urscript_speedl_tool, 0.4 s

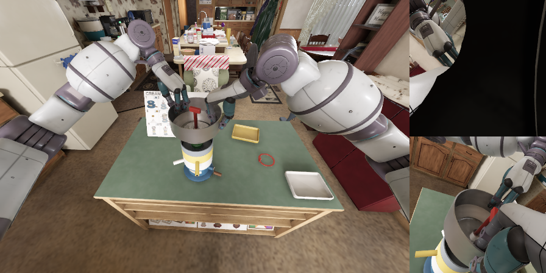R 49 315 380, 0 100 0, -87 0 50, 0, tips 22 48 153, 30 65 155, 6 67 154. L -119 315 478, 1 100 0, -86 1 50, 0, tips 21 -50 153, 29 -66 155, 5 -69 155. Base. Head 0 45. Camera 1458, 0 71 71, 100 0 0

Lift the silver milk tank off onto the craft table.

speedl(in_tool([0.018, 0.022, 0.000, 0.00, 0.00, 0.00]), a=5) # right
rq_move(255) # right
set_thumb([0.000, 0.000, 0.000]) # right
set_index([0.000, 0.000, 0.000]) # right
set_middle([0.000, 0.000, 0.000]) # right
speedl(in_tool([0.018, 0.019, -0.004, 0.00, 0.00, 0.00]), a=5) # left
rq_move(255) # left
set_thumb([0.000, 0.000, 0.000]) # left
set_index([0.000, 0.000, 0.000]) # left
set_middle([0.000, 0.000, 0.000]) # left
set_base([0.000, 0.000, 0.000])
set_head([0.00, 0.00])
